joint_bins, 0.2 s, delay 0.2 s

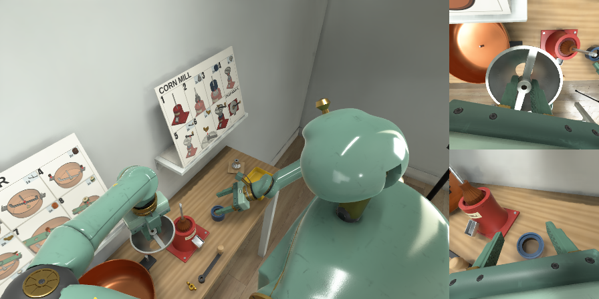R joints 47 54 -85 108 -5 -23 -103, 476 -147 88, 66 56 -50, 64 -77 0, 76. L joints 117 35 -116 106 130 -88 82, 452 161 282, 1 0 -100, -14 -99 0, 22. Torso joints 391. Base. Camera 32 344 954, 49 -57 -66, -76 -65 0

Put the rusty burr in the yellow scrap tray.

138 124 123 139 144 111 127 152 128 128 128 128 128 128 128 0 128 128 128 128
